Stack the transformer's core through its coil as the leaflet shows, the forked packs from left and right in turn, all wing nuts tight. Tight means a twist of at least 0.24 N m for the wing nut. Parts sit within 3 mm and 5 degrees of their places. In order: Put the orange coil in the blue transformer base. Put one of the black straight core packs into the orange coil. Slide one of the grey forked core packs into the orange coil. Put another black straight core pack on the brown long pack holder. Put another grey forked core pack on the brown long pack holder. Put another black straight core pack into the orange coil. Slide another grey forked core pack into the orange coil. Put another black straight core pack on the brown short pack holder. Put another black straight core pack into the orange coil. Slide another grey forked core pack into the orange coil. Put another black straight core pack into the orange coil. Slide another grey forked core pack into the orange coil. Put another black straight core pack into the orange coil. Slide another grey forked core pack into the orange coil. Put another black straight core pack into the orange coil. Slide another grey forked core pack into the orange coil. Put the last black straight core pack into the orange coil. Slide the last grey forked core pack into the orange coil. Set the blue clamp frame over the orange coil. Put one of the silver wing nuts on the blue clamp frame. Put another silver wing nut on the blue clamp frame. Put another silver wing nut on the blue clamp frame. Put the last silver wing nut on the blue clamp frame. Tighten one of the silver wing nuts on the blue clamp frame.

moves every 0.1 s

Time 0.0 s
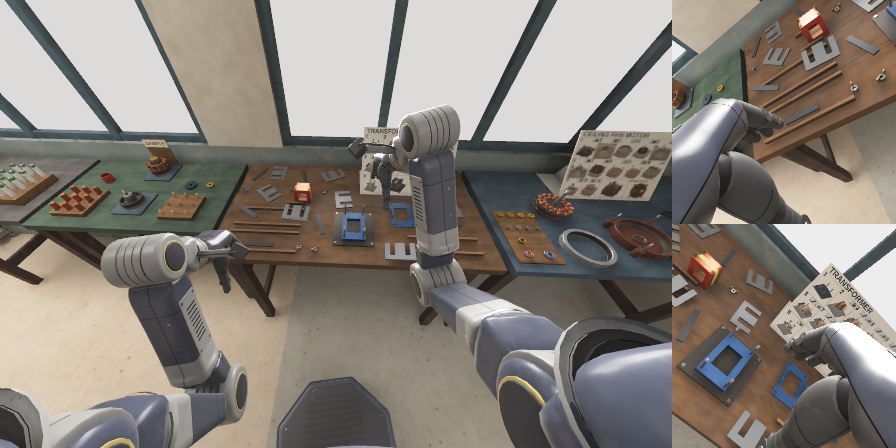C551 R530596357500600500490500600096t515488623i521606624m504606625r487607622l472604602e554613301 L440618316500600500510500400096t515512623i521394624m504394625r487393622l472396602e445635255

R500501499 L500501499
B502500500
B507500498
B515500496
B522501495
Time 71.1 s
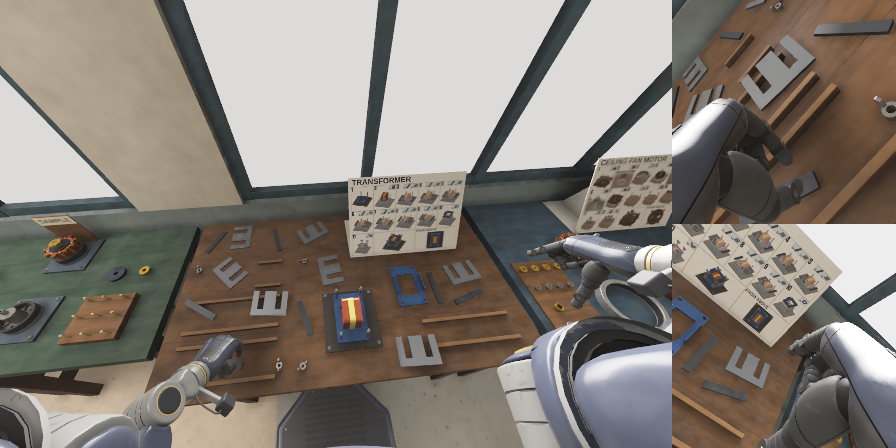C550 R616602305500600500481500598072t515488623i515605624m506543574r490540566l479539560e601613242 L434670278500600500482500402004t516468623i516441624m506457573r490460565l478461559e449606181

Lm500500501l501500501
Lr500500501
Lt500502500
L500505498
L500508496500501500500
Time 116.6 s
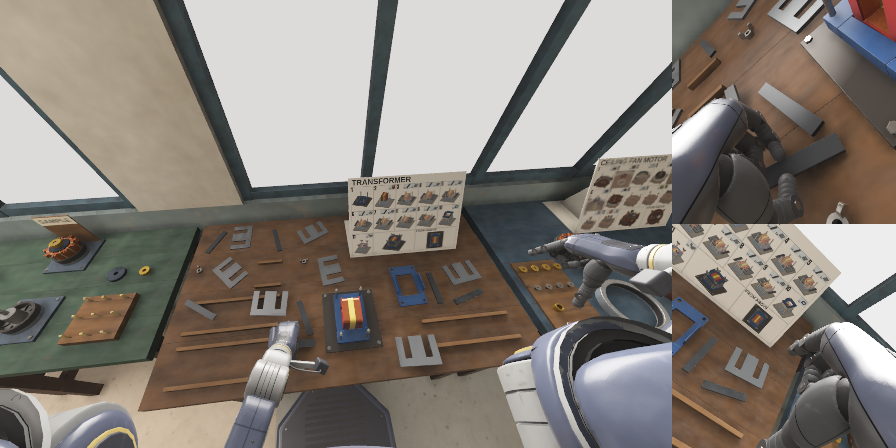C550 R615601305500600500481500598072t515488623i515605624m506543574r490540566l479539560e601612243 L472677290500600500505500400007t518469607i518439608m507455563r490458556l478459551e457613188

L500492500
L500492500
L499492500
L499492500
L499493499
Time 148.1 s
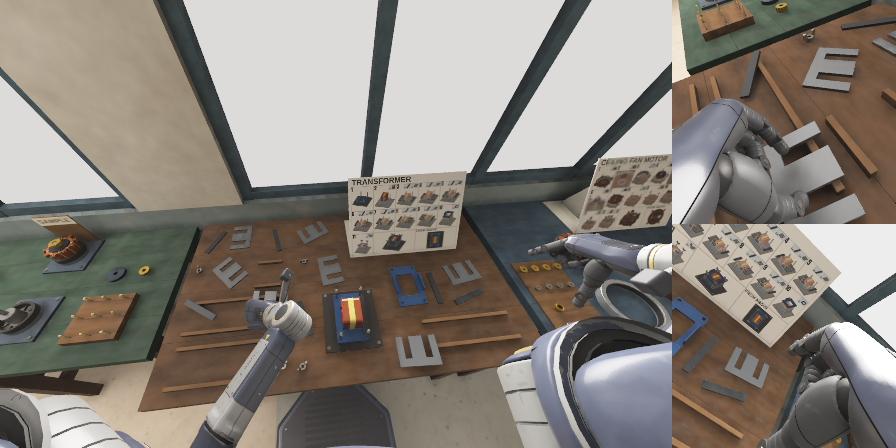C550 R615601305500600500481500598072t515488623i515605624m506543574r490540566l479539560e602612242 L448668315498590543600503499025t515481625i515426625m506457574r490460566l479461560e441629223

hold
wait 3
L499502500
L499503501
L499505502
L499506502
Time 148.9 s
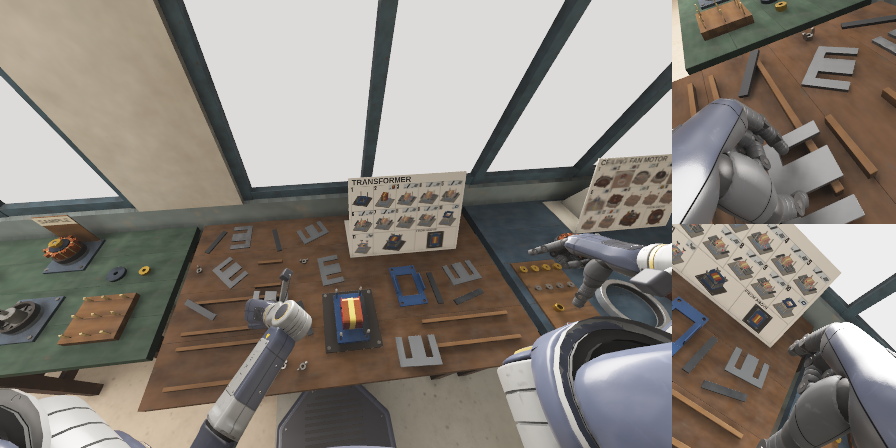C550 R615601305500600500481500598072t515488623i515605624m506543574r490540566l479539560e602612242 L448670316498590543600503499025t515481625i515426625m506457574r490460566l479461560e441629223

L499505502
L498505502
L498505502
L499505502501500499500
L499506502
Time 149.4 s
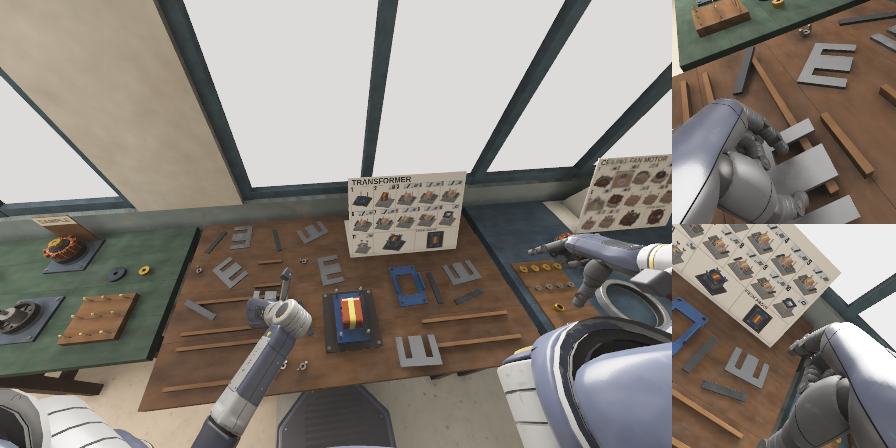C550 R615601305500600500481500598072t515488623i515605624m506543574r490540566l479539560e602612242 L448672317498590544600502499025t515481625i515426625m506457574r490460566l479461560e442630224

L499506501
L500506500
L500506500
L499505500500500500500
L499504500
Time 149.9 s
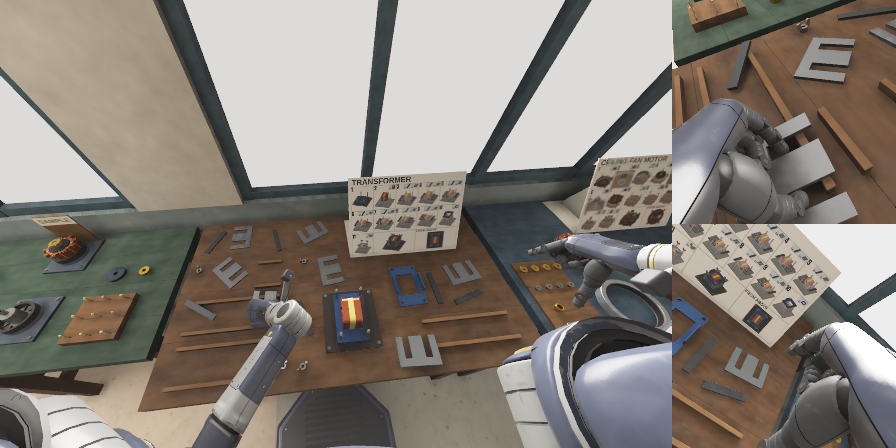C550 R616601305500600500481500598072t515488623i515605624m506543574r490540566l479539560e602612242 L448675318498590544600502499025t515481625i515426625m506457574r490460566l479461560e442630225

hold
hold
L499502499
hold
L498502498
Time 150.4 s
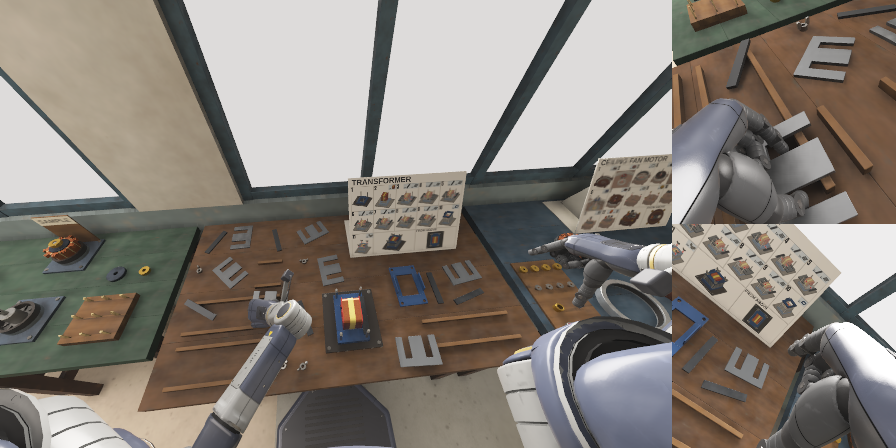C550 R615601305500600500481500598072t515488623i515605624m506543574r490540566l479539560e602612242 L448676318498590544600502499025t515481625i515426625m506457574r490460566l479461560e442630225

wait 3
Lt500493500i500504500
hold
Lt500497500i500504500
Lt500494499i500504500
Lt501483495i501516496m500500498r500500498l500500498
Lt502471491i503526492m500500497r500500497l501500497
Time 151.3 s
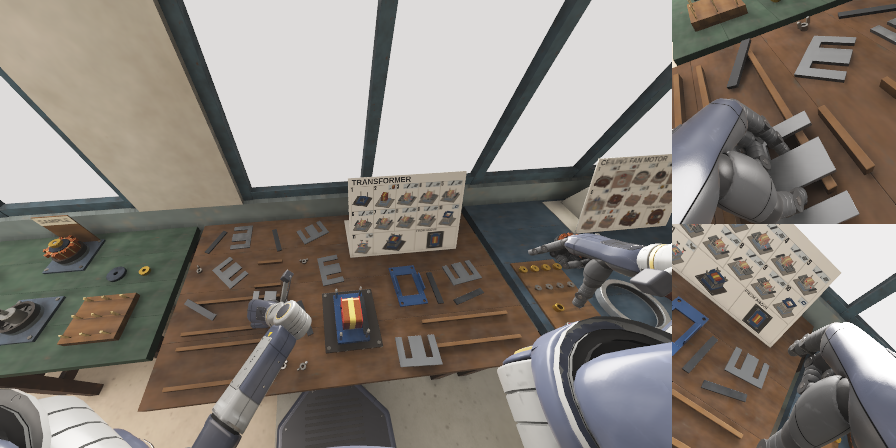C550 R615601305500600500481500598072t515488623i515605624m506543574r490540566l479539560e601612242 L447676318498590544600502499019t515477625i515428625m506457574r490460566l479461559e442630225

Lt503469489i504530489m500500497r500500497
Lt503468489i505530489m500500497r500500497l501499497
Lm500500497r500500497
Lm500500497r500500497l500500498
Lm500500497r500500497l500500498
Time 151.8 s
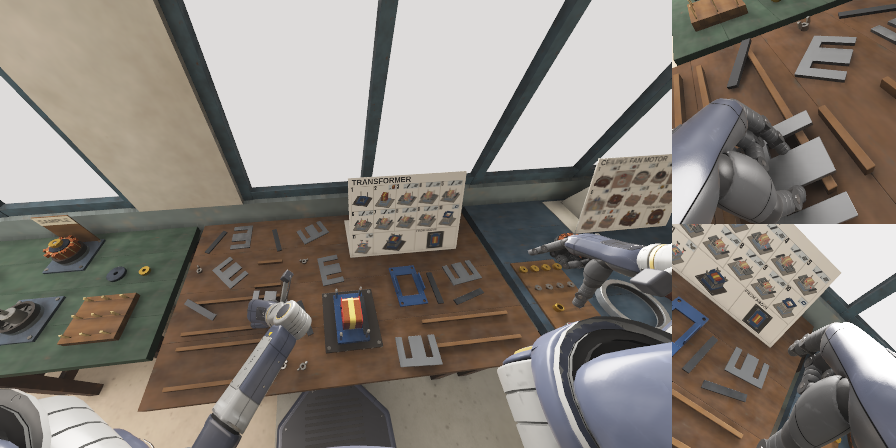C550 R615601305500600500481500598072t515488623i515605624m506543574r490540566l479539560e602612242 L447676318498590544600502499018t515475624i517429625m506457569r490460561l479460555e442630225

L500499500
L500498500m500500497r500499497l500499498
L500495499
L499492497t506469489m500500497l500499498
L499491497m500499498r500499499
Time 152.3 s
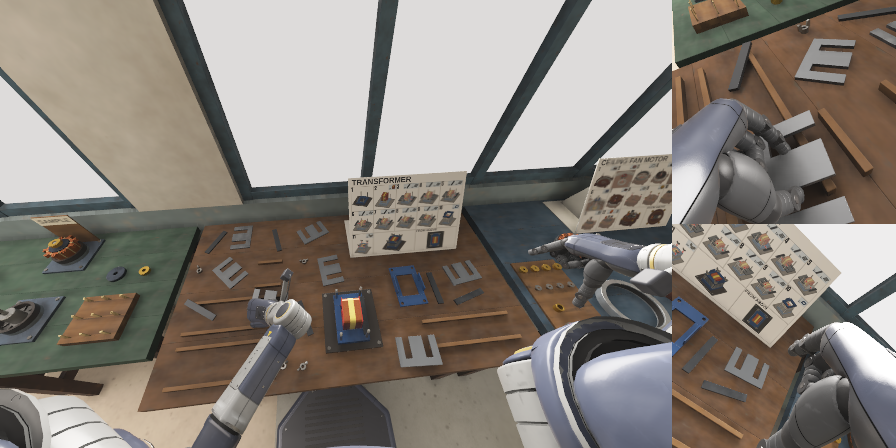C550 R616601305500600500481500598072t515488623i515605624m506543574r490540566l479539560e602612242 L447674318498590544600502499017t513475624i517429625m506457565r490459557l478459552e442630224

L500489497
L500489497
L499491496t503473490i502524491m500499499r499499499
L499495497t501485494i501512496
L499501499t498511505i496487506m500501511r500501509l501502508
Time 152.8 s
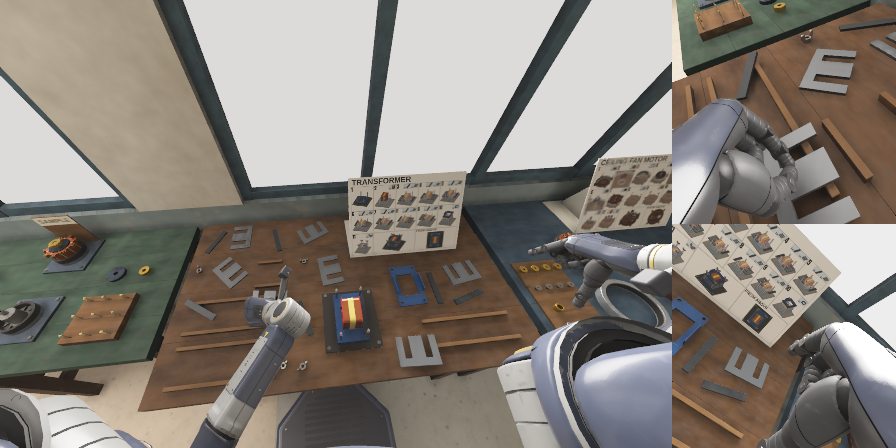C550 R615601305500600500481500598072t515488623i515605624m506543574r490540566l479539560e601612242 L447668317498590544600502499000t516457620i518447621m506455563r490458556l478459551e442629224

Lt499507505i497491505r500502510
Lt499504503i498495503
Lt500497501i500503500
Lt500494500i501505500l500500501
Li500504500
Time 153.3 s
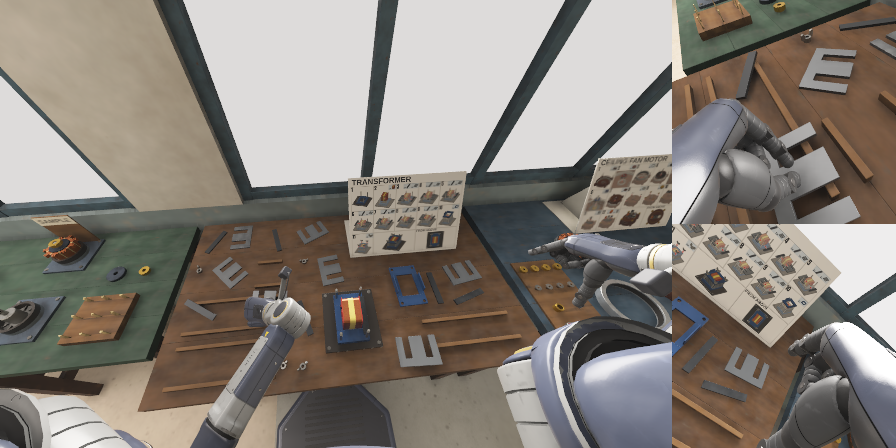C550 R615601305500600500481500598072t515488623i515605624m506543574r490540566l479539560e602612242 L448669317498590544600502499000t515460624i516442625m506456574r490460566l479461559e442629224

Lt500496500i500504500
L499502500t500510500i499494500
L499503500499500500500t500519500i499485500
L499503500498500500500t500522500i499482500
L499504500497499500500
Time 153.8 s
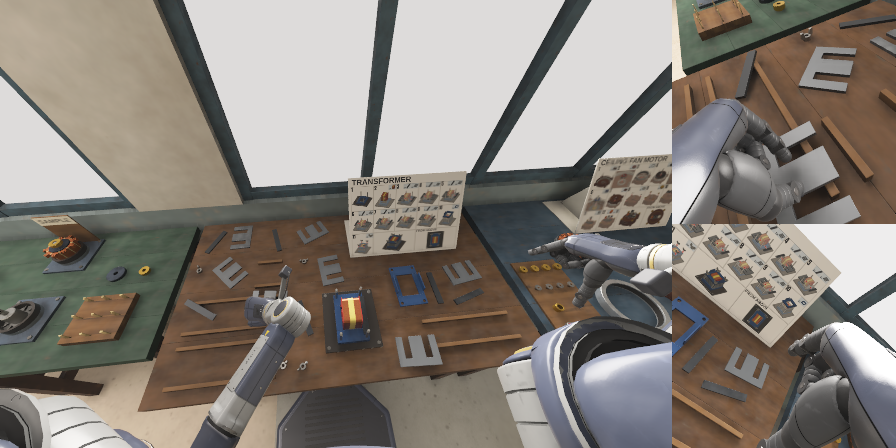C550 R616601305500600500481500598072t515488623i515605624m506543574r490540566l479539560e602612242 L447669317498591542600502499015t515474625i515432626m506456574r490460566l479461560e442630224

L499505500497499500500
L499506500
L499506500499500500500
L499506501
L499506501
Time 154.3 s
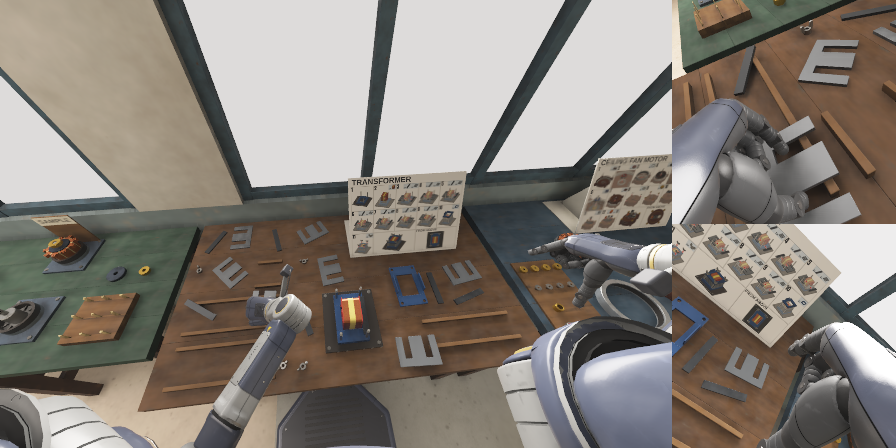C550 R615601305500600500481500598072t515488623i515605624m506543574r490540566l479539560e602612242 L447672318498592539600502500025t515481625i515426626m506456574r490460566l479461560e443630226

L499505500
L498505500
L499506500
L499506500
L500505500
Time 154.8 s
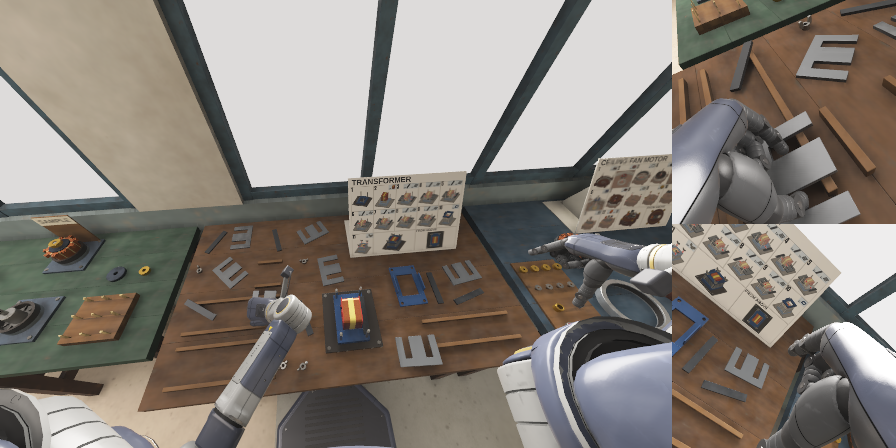C550 R615601305500600500481500598072t515488623i515605624m506543574r490540566l479539560e602612242 L447675318498592539600502500025t515481625i515426626m506456574r490460566l479461560e443630227

L499504500
L499504500
hold
hold
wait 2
Lt500494500i500506500
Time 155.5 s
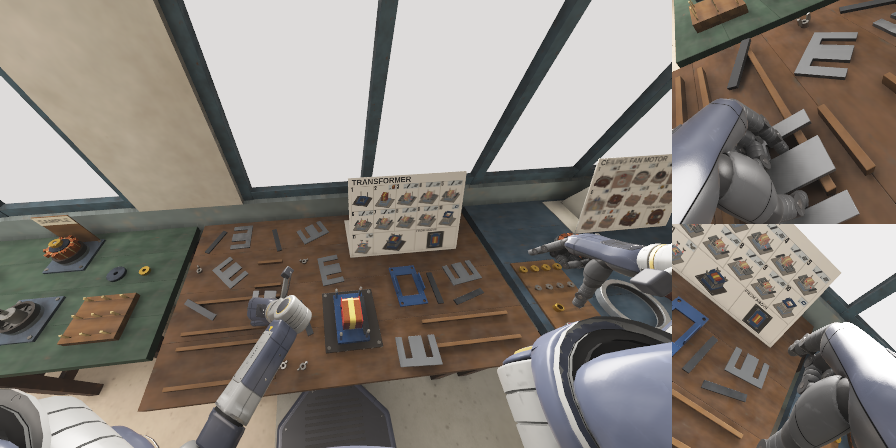C550 R616601305500600500481500598072t515488623i515605624m506543574r490540566l479539560e602612242 L447676319498592539600502500024t515480624i515426626m506456574r490460566l479461560e444630227

hold
Li500506500
Lt500497499i500504499
Lt500491498i501511498m500500498r500500498l500500498
Lt501484496i502517495m500500497r500500497
Lt501482496i502518495m500500497l501500497
Lt501481495i502518495m500500497r500500497
Lm500500497r500500497l501500497
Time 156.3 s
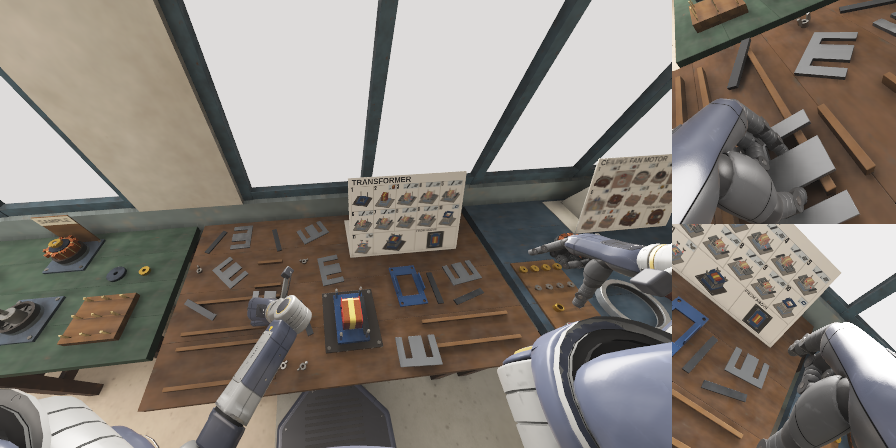C550 R616601305500600500481500598072t515488623i515605624m506543574r490540566l479539560e602612242 L447676319498592539600502500019t515477624i514430625m506456570r490460563l480461557e444630227

Lm500500497
Lt501482496m500500497r500500497l500500498
Lt501484496i503516496m500500497l500500498
L499499499t500487497i502513497m500500497r500499497l500500498
L500498499m500500497r500499497l500499498
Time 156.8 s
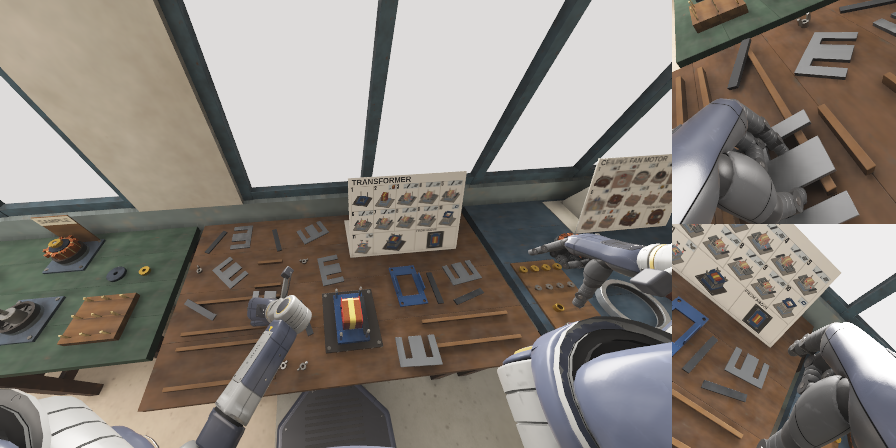C550 R615601305500600500481500598072t515488623i515605624m506543574r490540566l479539560e602612242 L447676318498592539600502500019t514477624i515430625m507456565r490460559l479461553e444630227

L500497500t501489498i502511498
L499496500t502486497i502513497m500499498r500499498l500499499
Lt502485497i502514497l500499499
Lt502483496i502516496m500499499r500499499
L500499499t502481495i502518495r500498499l500499499
hold
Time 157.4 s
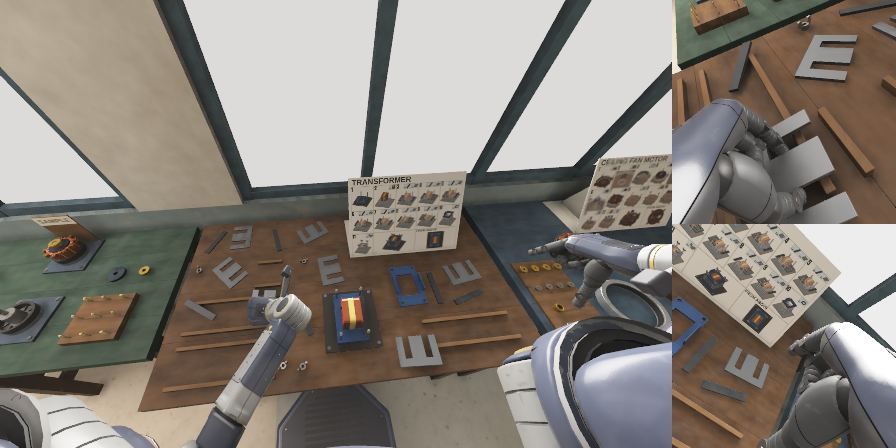C550 R616601305500600500481500598072t515488623i515605624m506543574r490540566l479539560e602612242 L447675319498592539600502500020t514477624i515430625m507455563r490458556l478459551e444630227

L500500499t502482496
hold
hold
L499497499
L499494499
L500494498499501500500
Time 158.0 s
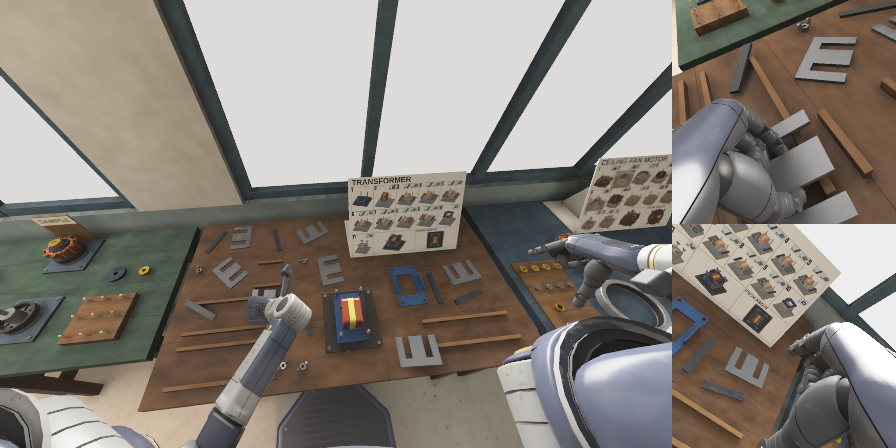C550 R616601305500600500481500598072t515488623i515605624m506543574r490540566l479539560e602612242 L447673319498592539600502500020t514477624i514430625m507455563r490457556l478458551e444630227

L500495498497504500500
L501497497496506500500
L501498497495507500500
L501499497494508501500
L501499498495508501500
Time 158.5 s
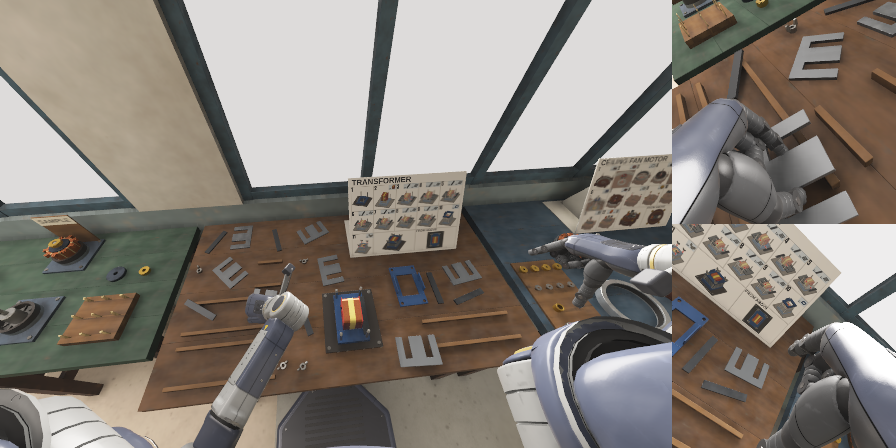C550 R616601305500600500481500598072t515488623i515605624m506543574r490540566l479539560e602612242 L448672317501595531599503488020t514477624i514430625m507455563r490457556l478458551e443630226

L501499498495507500500
L501499497495507500500
L501499497495508500500
L501499497495508501500
L501499498495507501500
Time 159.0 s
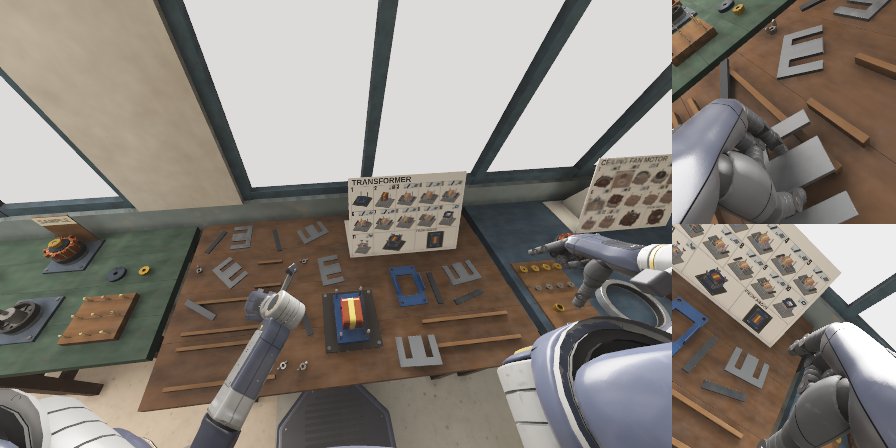C550 R616601305500600500481500598072t515488623i515605624m506543574r490540566l479539560e602612242 L449671316504598521597502474020t514477624i514430625m507455563r490457556l478458551e443630225

L501500498495506500500
L500500498497504500500
L500500499498503500500
L500500499
hold
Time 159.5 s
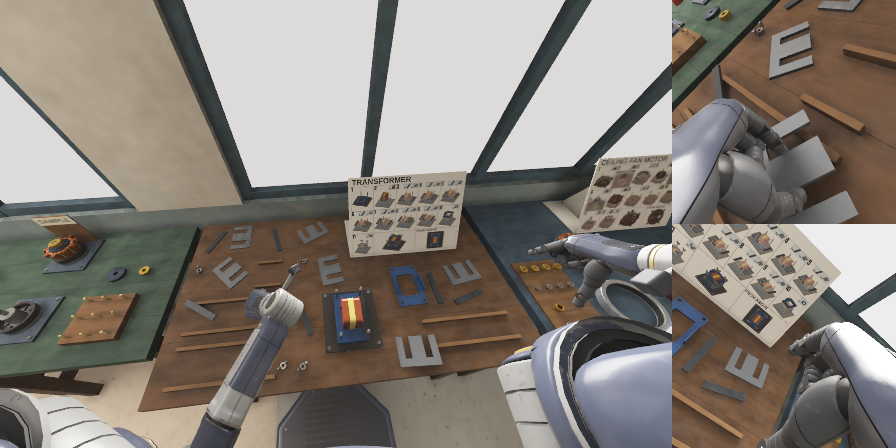C550 R616601305500600500481500598072t515488623i515605624m506543574r490540566l479539560e602612242 L450671316505599515594500467020t515477624i514430625m507455563r490457556l478458551e444630226

hold
L503499497500504500500
L507499496500509500500
L511499494500513500500
L514498494501515499500
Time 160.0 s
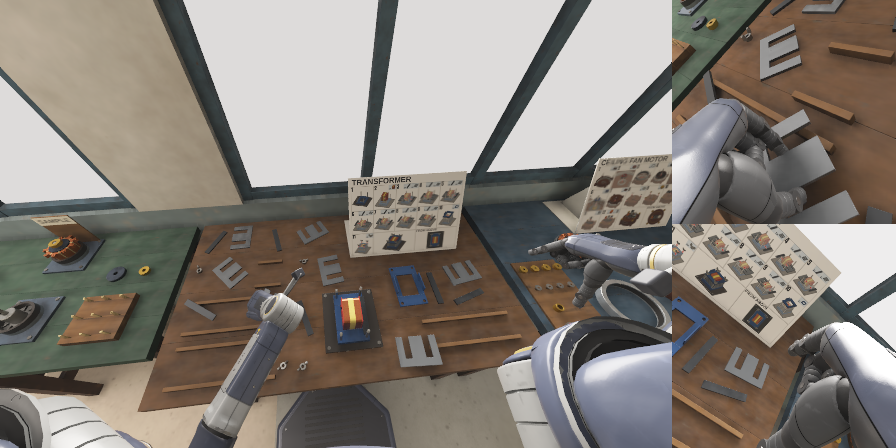C550 R616601305500600500481500598072t515488623i515605624m506543574r490540566l479539560e602612242 L453671314507599514590500456020t515477624i514430625m507455563r490457556l478458551e442629223

L515498494501516499500
L515498494501516500500
L514498494500516500500
L514499494500516499500
L514498494501516499500
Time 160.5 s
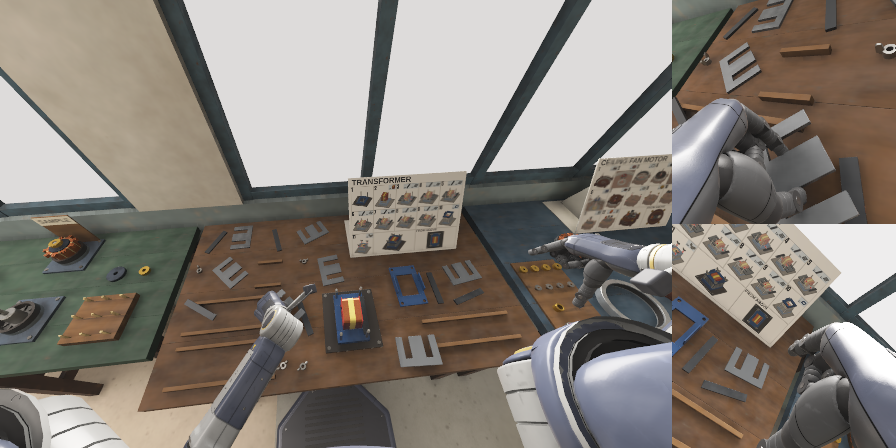C550 R616601305500600500481500598072t515488623i515605624m506543574r490540566l479539560e602612242 L462670312512599512572500431020t515477624i514430625m507455563r490457556l478458551e438627217

L514498493501516499500
L515497493500517499500
L515497494500516500500
L515497494501516500500
L516498494500516499500
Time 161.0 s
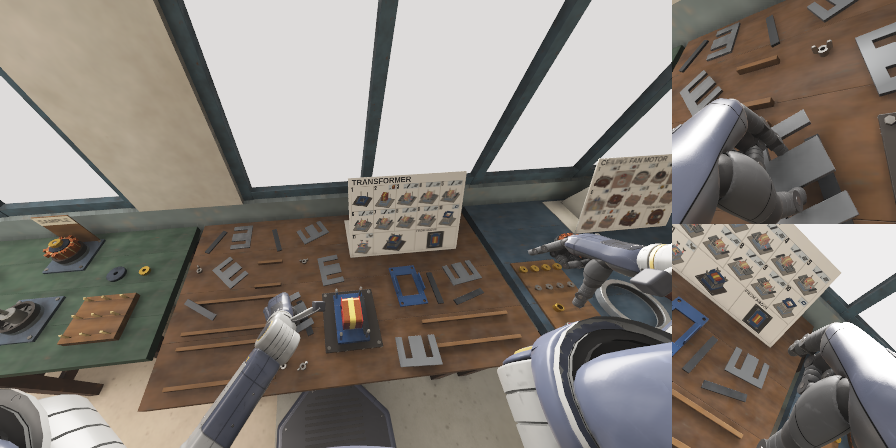C550 R616601305500600500481500598072t515488623i515605624m506543574r490540566l479539560e602612242 L470669308515598508547500412020t515477624i514430625m507455563r490457556l478458551e434626212

L516498494500516499500
L517499494501515499500
L521501495501514500500
L525502496500513500500
L524502497500511500500
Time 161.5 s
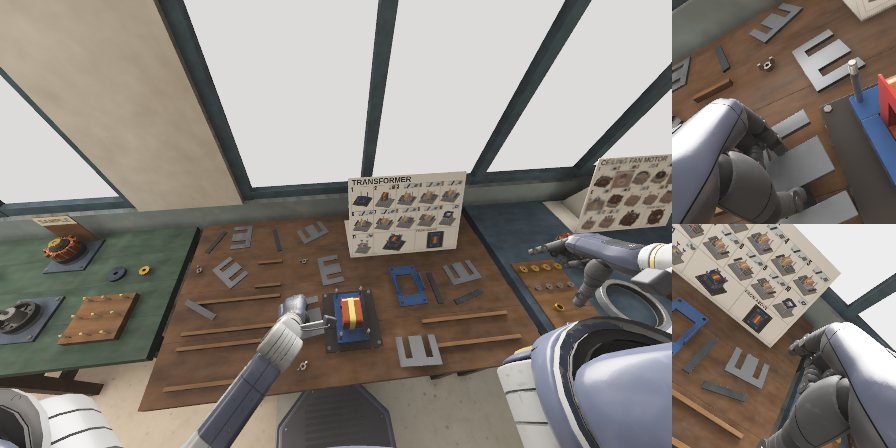C550 R616600305500600500482500598072t515488623i515605624m506543574r490540566l479539560e602612243 L482668306517598504521500402020t515477624i514430625m507455563r490457556l478458551e433626213

L521504498500510499500
L516503499500507499500
L510503498500505500500
L505500498
hold
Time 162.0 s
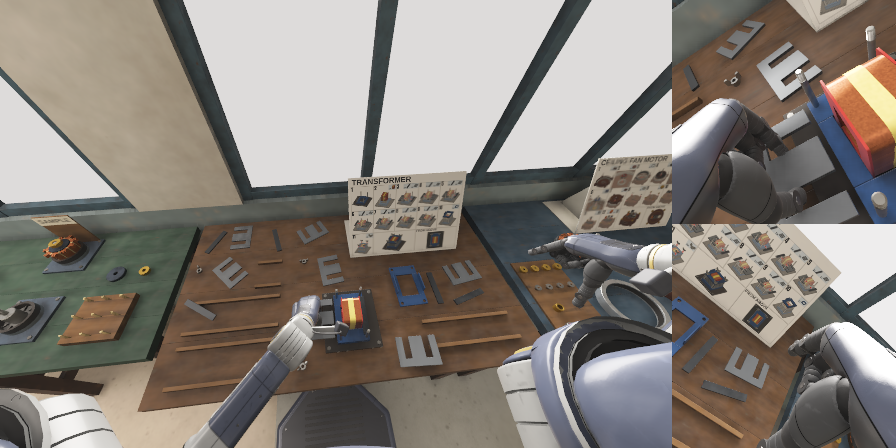C550 R615601305500600500481500598072t515488623i515605624m506543574r490540566l479539560e601612242 L490669305518598502509500400020t515477624i514430625m507455563r490457556l478458551e434627216

hold
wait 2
L500500500
L502500500
L504500501
L504501501
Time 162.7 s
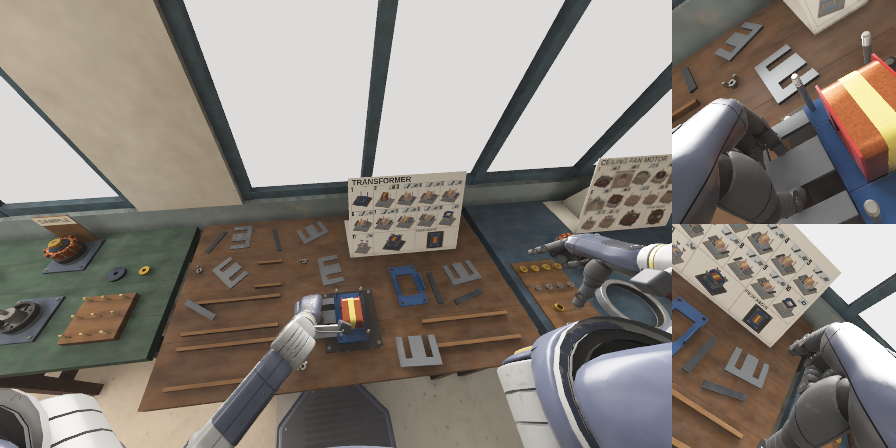C550 R616601305500600500481500598072t515488623i515605624m506543574r490540566l479539560e602612242 L491669306518598502509500400020t515477624i514430625m507455563r490457556l478458551e434627217

L504501501499501500500
L505501500
L505500500500500500500
L505500500
L505500499
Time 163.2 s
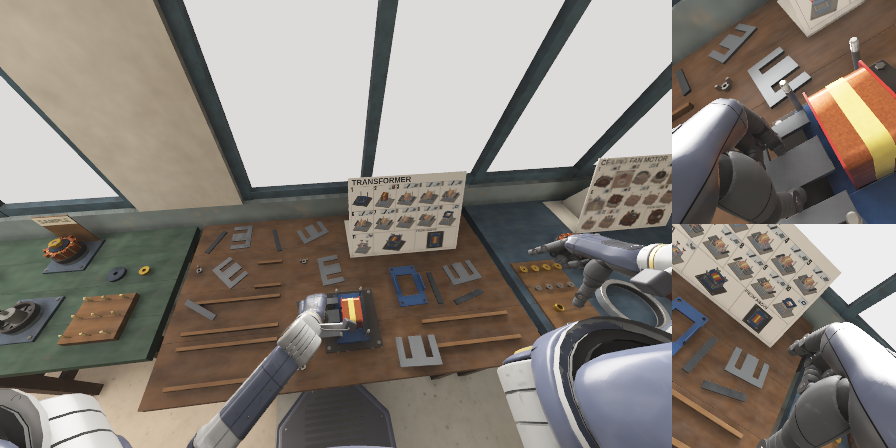C550 R615601305500600500481500598072t515488623i515605624m506543574r490540566l479539560e602612242 L494670306518598501508499400020t515477624i514430625m507455563r490457556l478458551e436628220

L505500499
L504500500
L504499500
L504499500
L504500499
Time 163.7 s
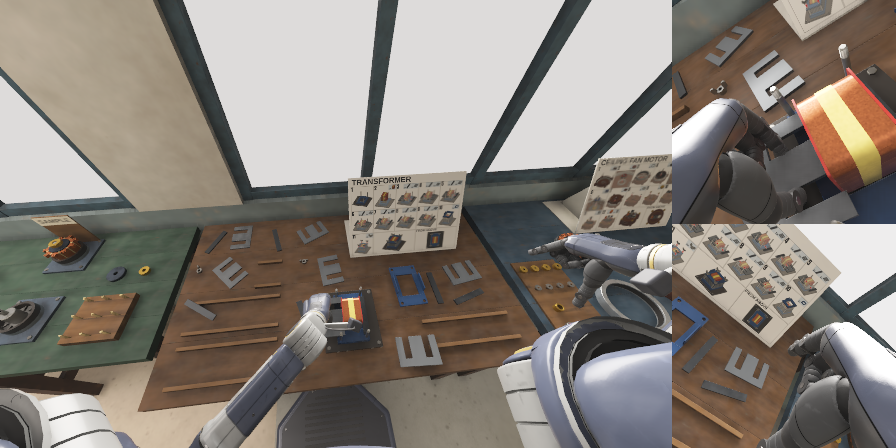C550 R615601305500600500481500598072t515488623i515605624m506543574r490540566l479539560e602612242 L497670307518598501508499400020t515477624i514430625m507455563r490457556l478458551e437628221

L505500499
L506499499
L505500499
L504501499
L504501500
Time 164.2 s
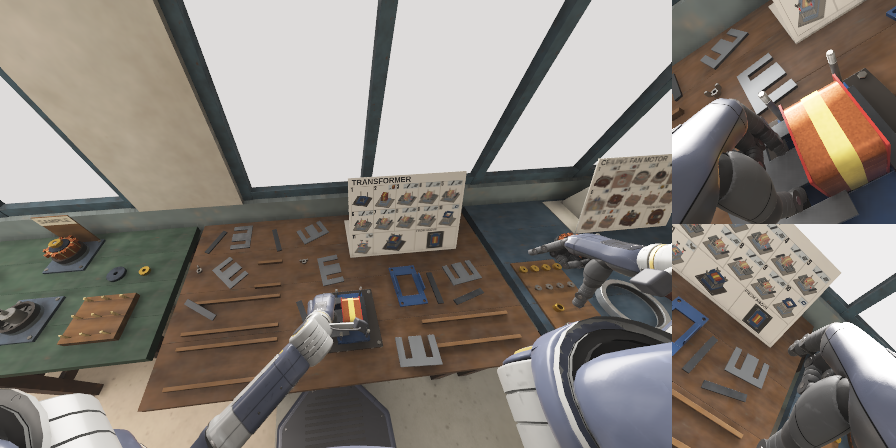C550 R615601305500600500481500598072t515488623i515605624m506543574r490540566l479539560e601612242 L500670307518598501508499400020t515477624i514430625m507455563r490457556l478458551e438629223

L504500500
L504500499
L503500499
L502500499
L501500499
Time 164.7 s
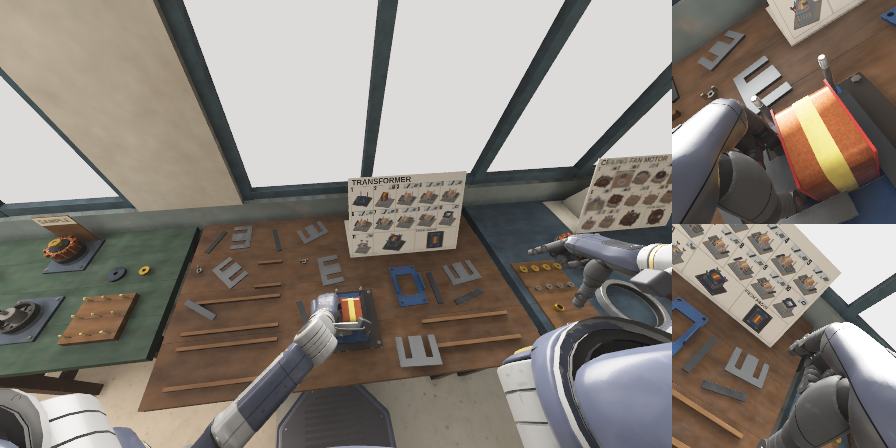C550 R615601305500600500481500598072t515488623i515605624m506543574r490540566l479539560e601612242 L502670307518598501508499400020t515477624i514430625m507455563r490457556l478458551e439629225

hold
L500500499
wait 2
L500500499
L501501499
L502501499
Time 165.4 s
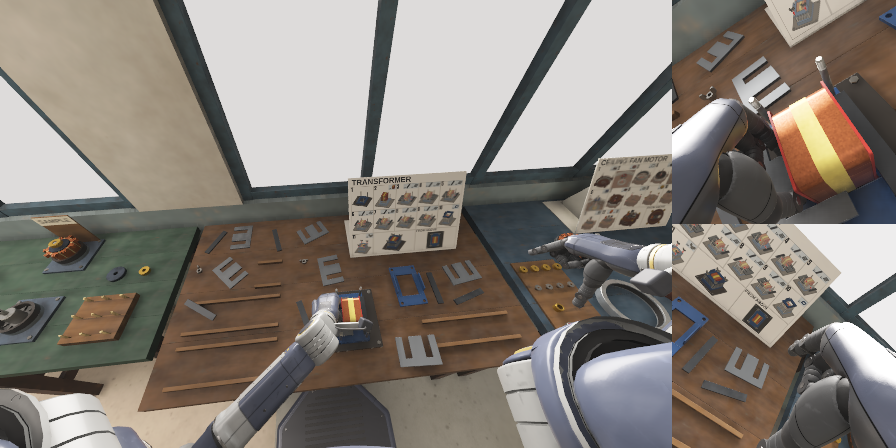C550 R615601305500600500481500598072t515488623i515605624m506543574r490540566l479539560e602612242 L503670307518598501508499400020t515477624i514430625m507455563r490457556l478458551e439629225

L501502499
hold
L499500499
hold
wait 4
L499501499t500488498i502512498
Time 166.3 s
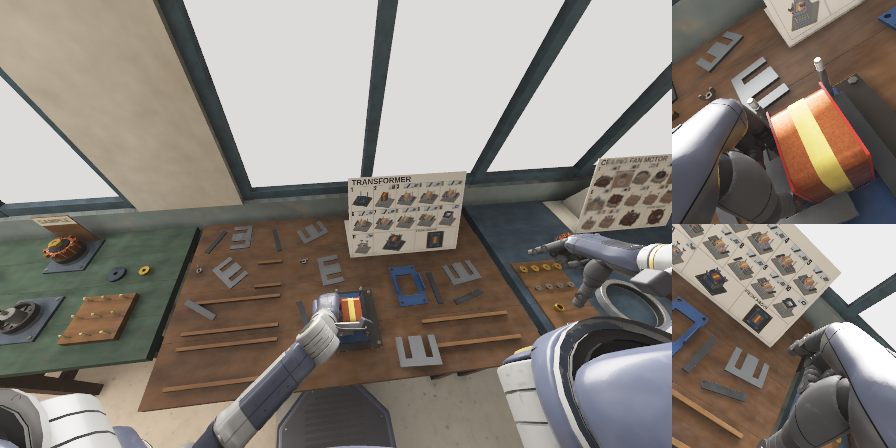C550 R615601305500600500481500598072t515488623i515605624m506543574r490540566l479539560e601612242 L503670307518598501508499400020t515477624i514430625m507455563r490457556l478458551e439629226

Lt500497500i500503500
Lt500501500i500499500
Lt500502500i500498500
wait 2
Lt500503500i500497500
hold
